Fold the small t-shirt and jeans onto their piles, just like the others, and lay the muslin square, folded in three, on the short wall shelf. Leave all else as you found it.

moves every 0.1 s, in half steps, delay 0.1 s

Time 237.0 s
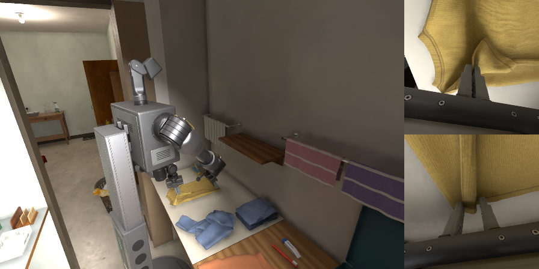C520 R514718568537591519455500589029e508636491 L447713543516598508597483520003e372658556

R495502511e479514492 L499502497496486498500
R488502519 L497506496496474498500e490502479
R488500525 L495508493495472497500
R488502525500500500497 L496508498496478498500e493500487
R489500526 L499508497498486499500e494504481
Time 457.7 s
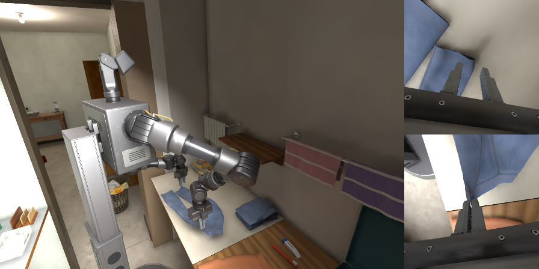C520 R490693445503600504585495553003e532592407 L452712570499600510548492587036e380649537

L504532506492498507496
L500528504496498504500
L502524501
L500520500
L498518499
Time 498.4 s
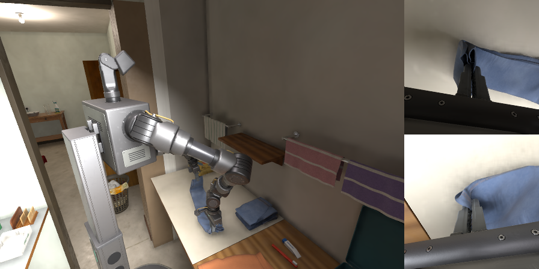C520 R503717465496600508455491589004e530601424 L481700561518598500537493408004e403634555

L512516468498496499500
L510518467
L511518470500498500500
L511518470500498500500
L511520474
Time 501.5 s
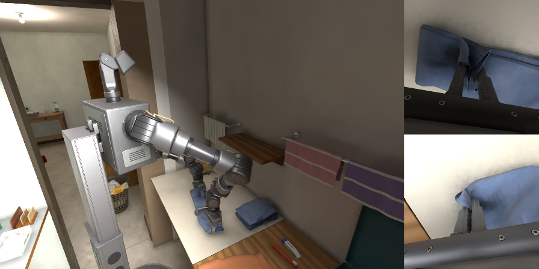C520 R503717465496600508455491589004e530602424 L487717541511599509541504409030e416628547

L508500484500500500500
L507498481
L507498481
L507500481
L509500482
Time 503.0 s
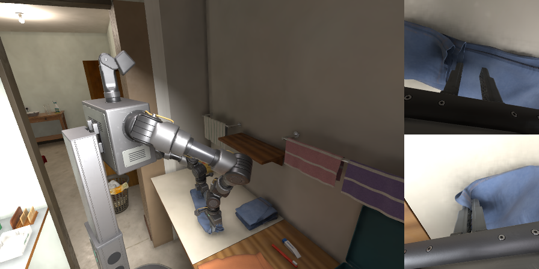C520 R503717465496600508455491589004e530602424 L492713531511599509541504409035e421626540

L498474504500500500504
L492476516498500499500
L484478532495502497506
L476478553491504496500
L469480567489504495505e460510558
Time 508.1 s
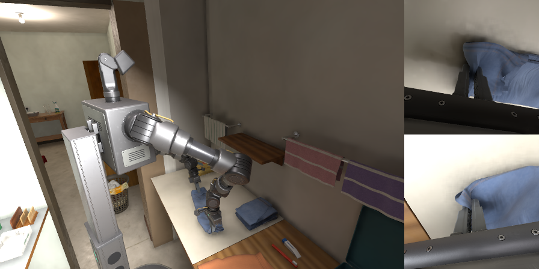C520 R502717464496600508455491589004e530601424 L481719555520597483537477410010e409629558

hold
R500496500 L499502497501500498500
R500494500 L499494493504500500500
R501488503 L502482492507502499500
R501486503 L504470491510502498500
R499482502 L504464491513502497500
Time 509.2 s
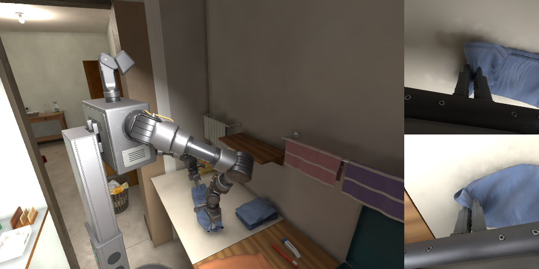C520 R503712465496600508455491589004e532598423 L482709553522598496535488407009e403633559

hold
hold
hold
R500492500500502500500 L504492500501502498500
R500482500501504498500 L511482501502502496500
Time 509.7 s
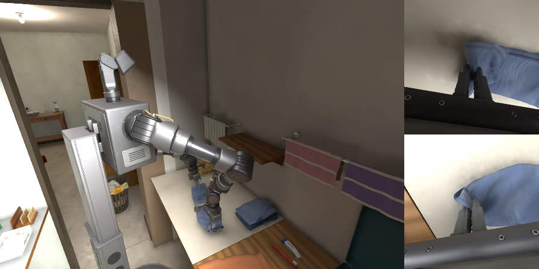C520 R502712465496600508456491589004e532598423 L483709552522597496535488407009e403633559

R500470500501506498500 L516472504504504496500
R500464500499508497500 L520466505505506494500
R502458501499508497500 L524462505505506494500
R502456501499508497500 L526460506506506492500e511488514
R500454500500510500500 L529458505506508492500
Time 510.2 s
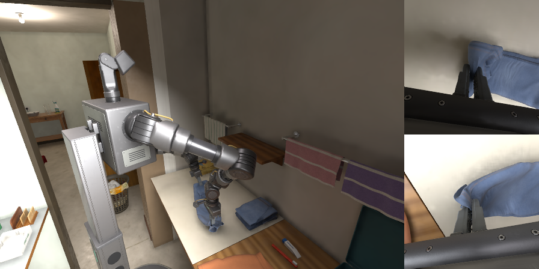C520 R503703465499600508461492592004e534593421 L488701554527596499530490405009e404631560

R500456500500512500500 L530462504507508490500
R498462499500512500500e508474502 L532466503507508490500
R498466499498512499500e509478504 L533470501507508490500
R499472497498514499500e506484501 L538476501510510489500
R498476499500516500500e504488496 L545482500511512487500
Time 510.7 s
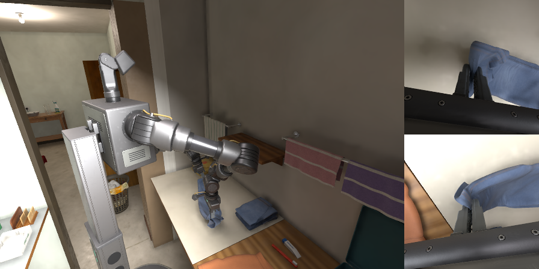C520 R503694465500600508471493595004e536588420 L496693554534594502522494403009e407628562

R498478499502520501500 L555484498513514487500
R498478499501522503500 L559486494516516486500
R498480499501524503500 L565486490517518484500
R496482498503524504500 L569486487520518483500
R496484498504524502500 L571486488520518483500
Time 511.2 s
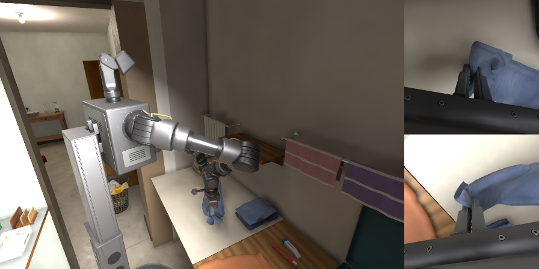C520 R502689465500600509489491599004e536586418 L511690553546589509508505400009e415623561

R496484498503524504500 L569486487519518485500
R496486498503522504500 L563490487516518486500
R496490500501520503500 L555492487513514487500
R496492500502516501500 L542494492513512488500
R496492500502512501500 L531492495509508491500
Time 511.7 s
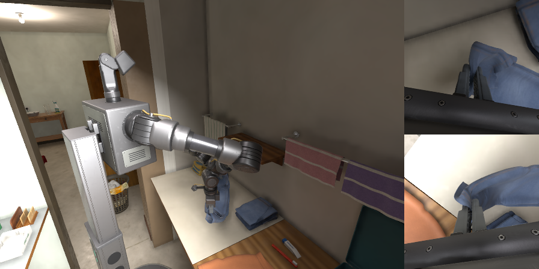C520 R502686465500599511506489599004e536585415 L526688550557581513496518402009e424617556

L517496497505506494500
hold
hold
hold
hold
hold
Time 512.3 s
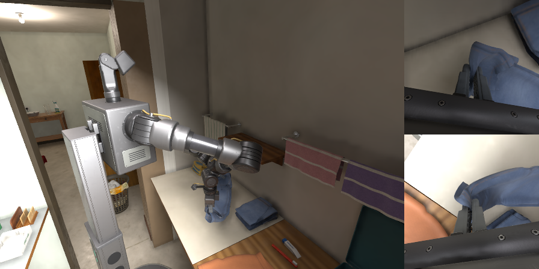C520 R501685465500599512509488599004e536585415 L528687549559580513494521402009e425616555

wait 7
L499498502
R499498502 L498498504
L496498503500498500500 B501500498
L496500503 B501500496
R497500501 L495500502 B501500494
R496500503 L494500504 B501500493
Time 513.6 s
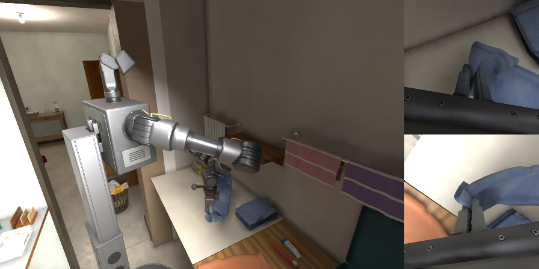C520 R502685464500599512510488599004e536585414 L528687549559580513494521402009e425617555

R496500504500498500500 L491498504501498498500 B502500492
R495498506 L489498508 B502500491
R496498509500496500500 L487500512500496500500 B502500490
R495498511 L486500515500496500500 B502500489
R495500511500496500500 L483500516500496500500 B503500487
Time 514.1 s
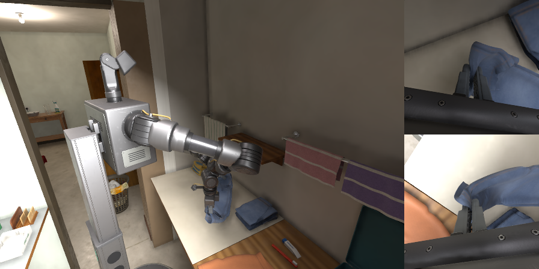C520 R501685463500599512511488599004e536585412 L529687547559580513493521402009e426618558

R494500513500496500500 L480498517500496500500 B503500486
R495500515500494500500 L480498521502494501500 B504500485
R494498517500494500500 L478500522500494500500 B504500484
R494498517500494500500 L477500524501494498500 B504500483
R493498519499494502500 L473500527501494498500e477506529 B503500482
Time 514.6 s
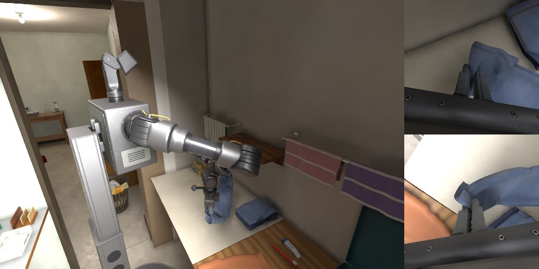C520 R502685462501599512512488599004e535586410 L530687546559580512492521402009e428621562

R492498521500494500500 L472498529500494500500 B504500481
R491498522500494500500 L471498530500492500500 B505500480
R493500523500494500500 L469502531500492500500 B505500479
R492500525500492500500 L469500531500492500500 B505500478
R492500525500492500500e505498536 L469500536500492500500 B505500478
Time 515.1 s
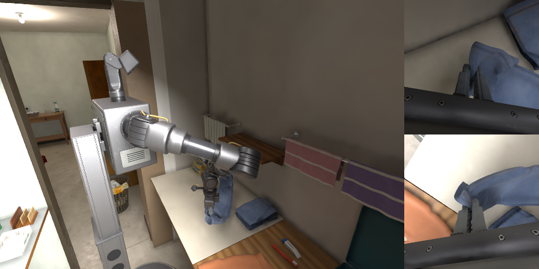C520 R502685461501599512513488598004e533587407 L531687545559580511491521403009e430623567

R490498529500490500500 L466498537500490500500 B505500477
R492498530500490500500 L463500538501490498500 B505500476
R490498529500490500500 L462498539501490498500 B505500475
R489500530500492500500 L462500541502490501500 B505500475
R488500532500492500500 L462500541500490500500e467504535 B506500475
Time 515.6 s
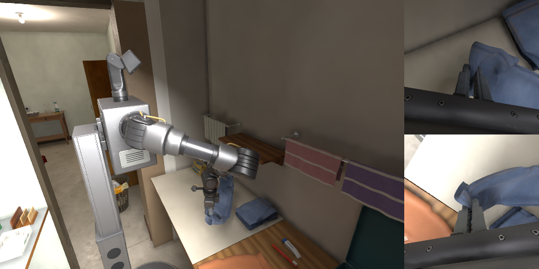C520 R501685460501599512513488598004e531587406 L531687544559580511491521403009e433625573

R490500533500490500500 L461500543500490500500 B506500474
R491498531500490500500 L460500545500490500500 B506500474
R490498533499490502500 L460500545500490500500 B505500474
R490498533500490500500 L460498545500490500500 B506500474
R490500533500490500500 L460498545500488500500 B506500474
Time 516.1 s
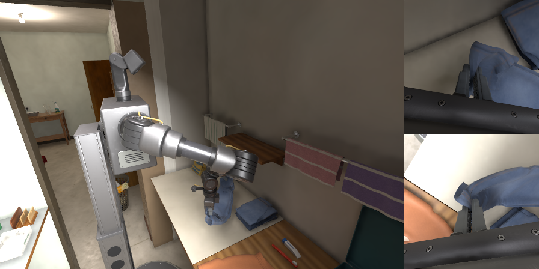C520 R501685460500599512514488598004e529588404 L531687544559580511490521403009e436627579

R490500533500488500500 L460500545500488500500 B506500473
R489500535500488500500 L459502547503488499500 B506500473
R489498535500490500500 L459500547503490499500 B506500473
R491498536500490500500 L457498546500490500500e463496538 B506500474
R492498534500490500500 L459498547500488500500 B506500474
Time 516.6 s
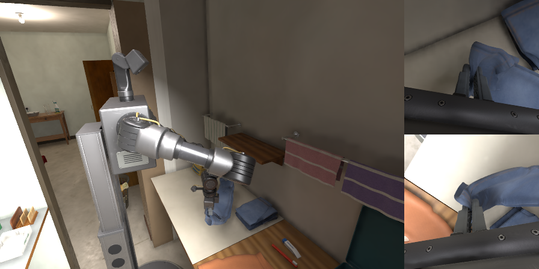C520 R501685460501599512514488598004e526589402 L531687543560580511490521403009e441627585

R491498536500490500500 L459500547500488500500 B506500474
R489498535500490500500 L459500547500488500500 B506500474
R490500533500490500500 L462498546500490500500 B505500475
R490500533500488500500e505496540 L461500543500490500500 B505500476
R490500533500488500500 L461500543501490498500 B505500476
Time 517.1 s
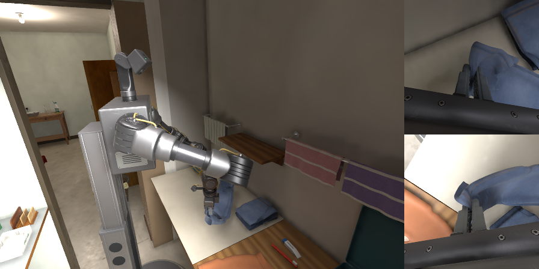C520 R501686460501599512514488598004e524590401 L531687544559580511490520403009e445627590

R493498532500490500500 L461500543501490498500 B505500477
R493498532500492500500 L462500544501490498500 B505500477
R492498530500492500500 L464498540500490500500 B505500478
R492498530500490500500 L465500538500490500500e472488529 B505500479
R492500530500490500500 L467498539500490500500e477486529 B505500479
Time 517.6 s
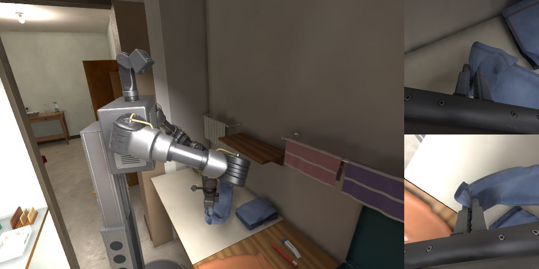C520 R501685461501599512513488598004e521590401 L531687545560580511491521403009e449625595

R493500528500492500500 L466500537502490501500 B504500480
R491500527500492500500 L469500536502492501500 B504500481
R492498525500492500500 L470498534500492500500 B504500483
R494498526500492500500 L471498535501492498500 B504500484
R496500525500492500500 L472500533501492498500 B503500485
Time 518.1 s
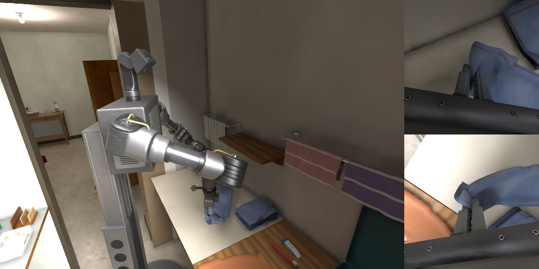C520 R501685462501599511513488599004e519591401 L530687546559580512491521403009e453622599

R496500522500494500500 L474500530500492500500 B503500486
R495498520500494500500 L478498527500494500500 B503500487
R494498517500494500500 L479498525500494500500 B503500488
R496498516 L479500523501494498500 B503500489
R497500514500496500500 L481498520500494500500 B502500490
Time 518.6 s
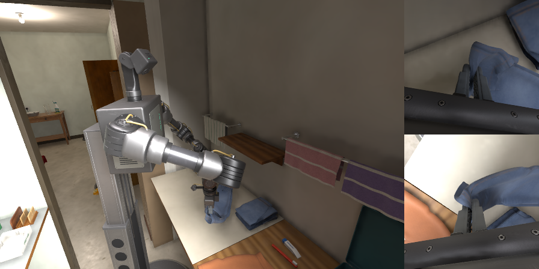C520 R501685463501599512512488599004e518591401 L529687547559580512492521402009e456619601

R497500514500496500500 L486498520 B502500491
R496500513500496500500 L487498518500496500500 B501500493
R496498512500496500500 L486500515501496498500 B501500495
R497498510 L487500513501496498500 B501500496
R499498506500498500500 L490498511 B501500497
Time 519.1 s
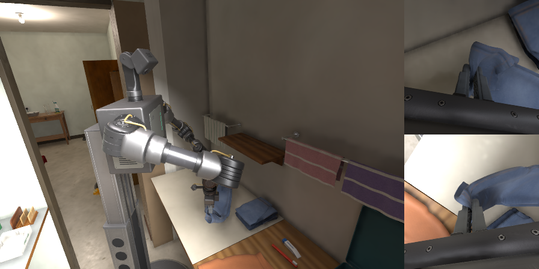C520 R501685464501599512511488599004e517591402 L528687548559579513493521402009e458617603

R500500504500498500500 L496498509500498500500
R500500504 L496498507
L497498505500498500500
R498498504500498500500 L496500504
hold
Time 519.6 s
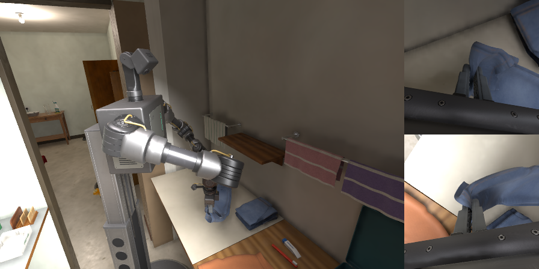C520 R501685464501599512510488599004e517591403 L528687549559580513494521402009e457616604

hold
hold
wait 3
R498500499500504500500 L510500494504502497500
R496500500502510501500 L520500487508506497500
R494500499501514503500 L532498480513508497500
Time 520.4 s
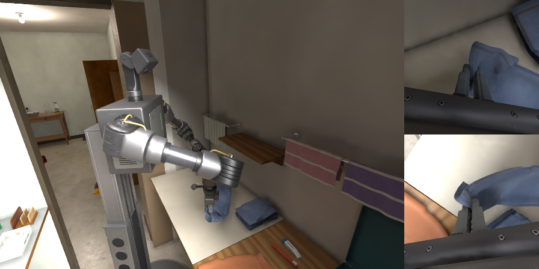C520 R501685465501599512510488599004e517592403 L529687549560579514493522403009e459617603

R495498497503516504500 L538496477515510496500
R495498497503520504500 L544498470517512493500
R494500499504522502500 L547500468519514494500
R493502501503524504500 L553500466521516495500
R491502500503524504500 L555498467521516495500
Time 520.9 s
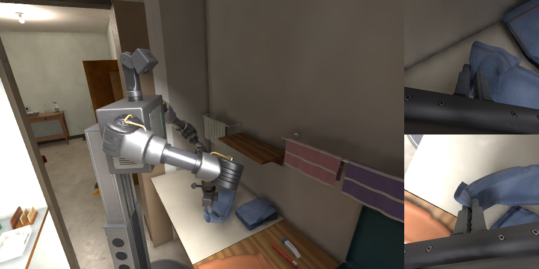C520 R500685465501599514526487596004e516594400 L539687542564574518485535408009e471618595

R493500501503526504500 L555500462519516494500
R493500501504524502500 L554500460519516494500
R496500500504524502500 L547500459518514496500
R497502501504522502500 L545498460517514497500
R497502501503522504500 L542500461513514500500
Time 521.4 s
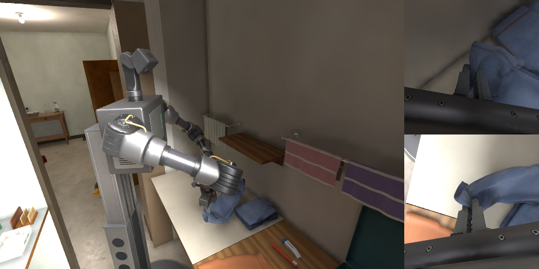C520 R498686465502599516546485588004e514596398 L552688533570569521475550417009e483618584

R498502504503522504500 L542502461513514502500
R498502504504522504500 L544502461513512502500
R500502504505520503500 L542504461513512500500
R498502504505520503500 L543504459512514499500e531498455
R498502504505520503500 L540506455511514501500e530498453
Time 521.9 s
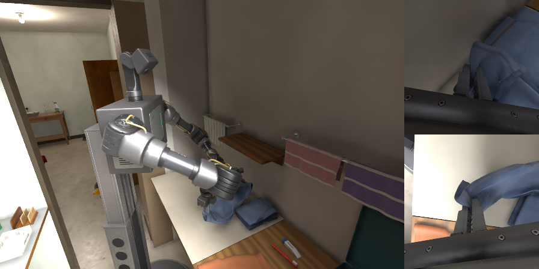C520 R498686466502598519561484578004e513599396 L562689524571567520466559427008e490620573

R498504504506520505500 L541504453511512501500
R500504504506520505500 L538506456510512503500
R500504504504520504500 L537506458511512501500
R500504504504518502500 L534506463511512501500
R500506504504516502500 L532506462511510501500
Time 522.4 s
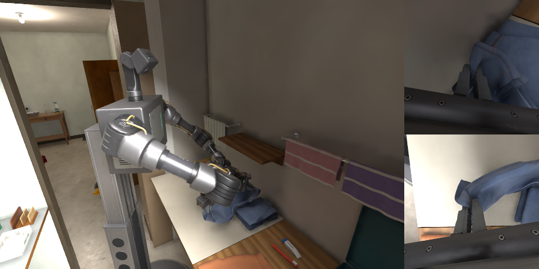C520 R498688467502597523573483566004e511602393 L572691513572566519458564436008e496620561

R500506504504514502500 L529506465510510503500
R500506504504514502500 L528506462508510502500
R502508505504514502500 L526506466508510502500
R502510505502514501500 L527508469507508504500
R503510504502512501500 L524508470507508504500
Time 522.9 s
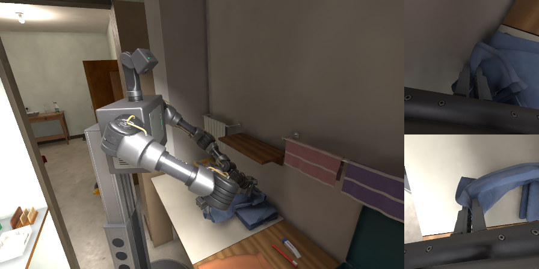C520 R499689468504597525581482556004e509605392 L579692504573566518451568445008e499620550

R503510504502510501500e497506501 L522510469504508504500
R503512504502510501500e497504501 L521512468504508504500
R503512504502510501500 L521512472506508505500
R503510504502508501500 L519510476504508504500
R504508502500508500500 L513506482504506504500
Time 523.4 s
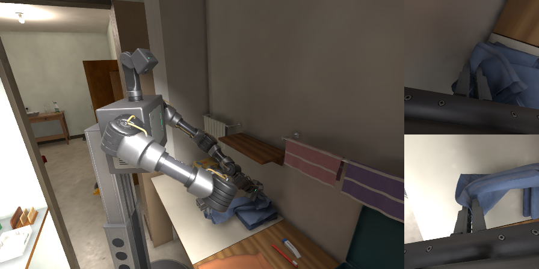C520 R499692469505596526586482548004e508607393 L585695497571569517445568452008e501619538

R502506501 L510504485
L504502493502502501500
hold
hold
hold
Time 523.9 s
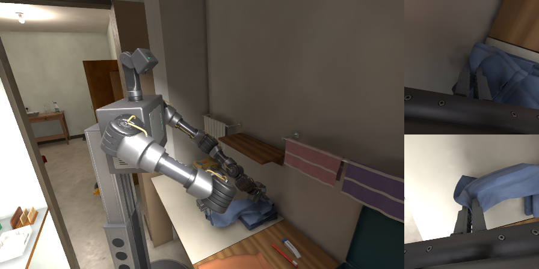C520 R500693469506596526587482546004e508607393 L586696495570570516443568454008e502618535

hold
R500500500
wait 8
R498492499 L501494498
R499482497 L501490498501500498500
R499472497 L501482498502500496500
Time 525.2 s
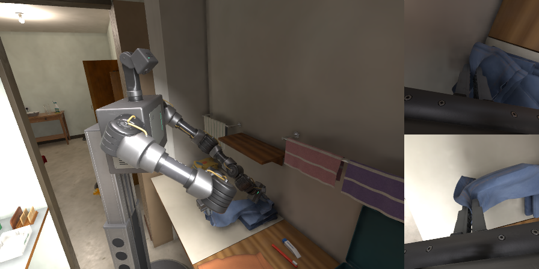C520 R500693469506596526587482546004e508607393 L586696495570570516443568454008e502618535

R499468497497500501500 L501480498503500495500
R499464497 L501476498504500493500
R499462497496500503500 L501476498504498493500
R497462496496500503500 L502474501504498493500
R497460496 L503474499503498495500
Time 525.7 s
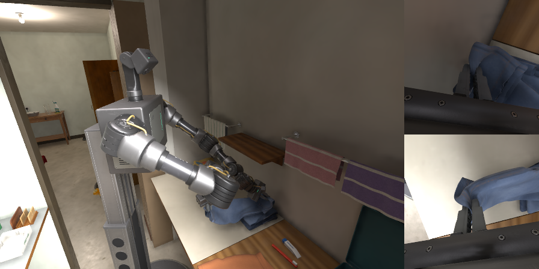C520 R500685469505597524587484546004e512601394 L586691494573566518446571455008e503617537

R498464495497500501500 L503474499503498495500
R500466496497500501500 L502476496503498495500
R499474497 L501482498503500495500
R498480499497500501500 L501486498
hold
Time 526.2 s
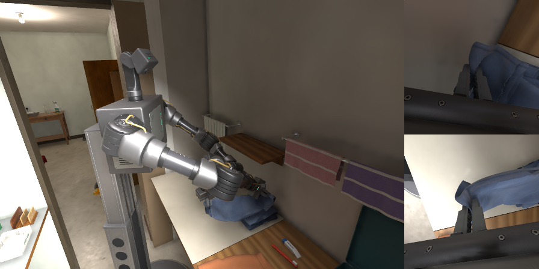C520 R500677468505597522587485547004e514596395 L587686494575563520450574456008e504616539

L500496500501500498500
hold
R500498500
hold
hold
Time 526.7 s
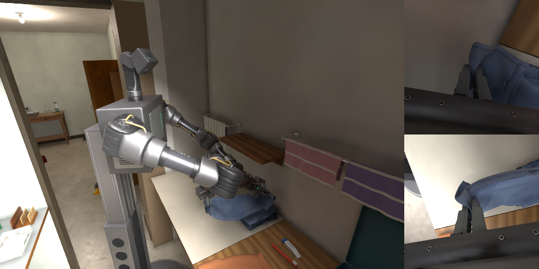C520 R500676468505598521587485547004e514596396 L587685494575562520450575456008e504616539

hold
L501498498
hold
hold
hold
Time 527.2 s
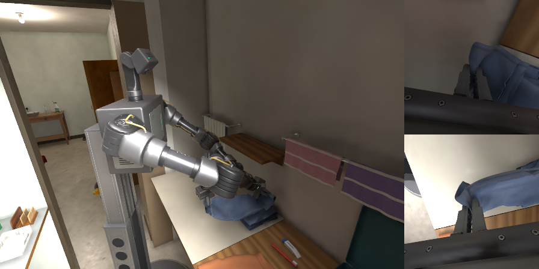C520 R500676468505598521587485547004e515596396 L587685494575562520450575456008e504616539

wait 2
R500510500 L500504500499500502500
R502522501502500501500 L500512500
R504536502 L500520500498502504500
R504544504503500499500 L500524500497502505500
R504552504 L501526503496502507500
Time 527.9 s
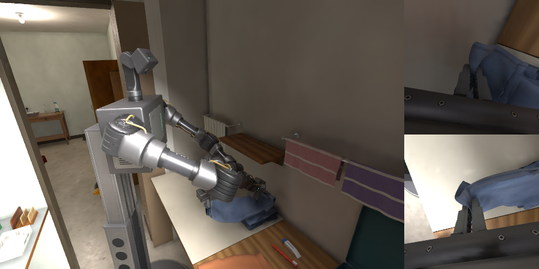C520 R500682468504597522587485547004e512600395 L587688494574565519448572455008e503617537

R504558504503500499500e483534494 L499528502496502507500
R506562505e480534495 L499532502496504507500e500502487
R508564506503502499500e479536496 L500534500496504509500e499502484
R508564506503502499500e478536500 L500532500496504509500
R510566507504502497500e479536503 L497532501496502509500
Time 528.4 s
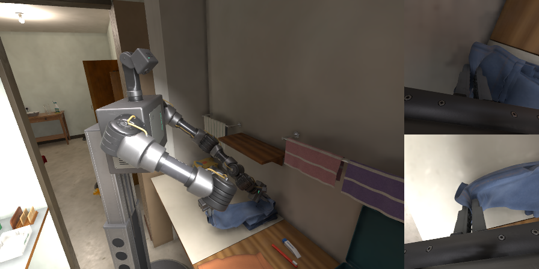C520 R502698470505597524587484546004e508609395 L587696494569570515442567454008e502618534

R507562508 L498530504496502507500
R505560507503500499500 L498530504496502509500
R504552506503500499500 L499526502496502507500
R503546504 L499524502498502508500
R504536502 L498520499499502506500
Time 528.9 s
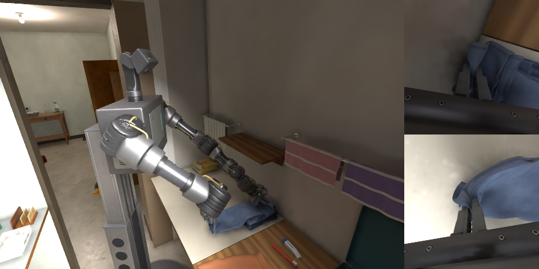C520 R503712471506597525587483546004e503616397 L587703495565575512437562453008e501619530

R503530499503500499500 L498516499497502505500
hold
R500508500
R502502501500502500500 L499508502
hold
